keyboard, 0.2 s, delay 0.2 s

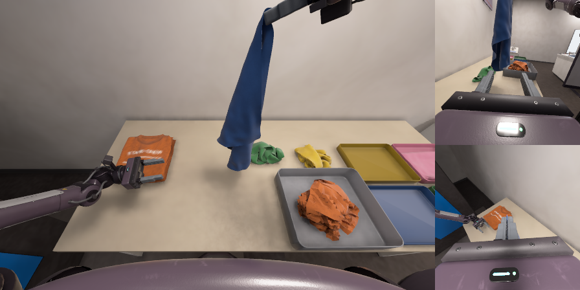R 103 69 373, -71 50 50, 59 4 81, 2. L -216 507 305, 99 -5 15, 15 0 -99, 59. Base. Head 0 50. Camera 765, 0 77 64, 100 0 0

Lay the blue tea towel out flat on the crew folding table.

R> r1 s1 k6 e4 j4 x2
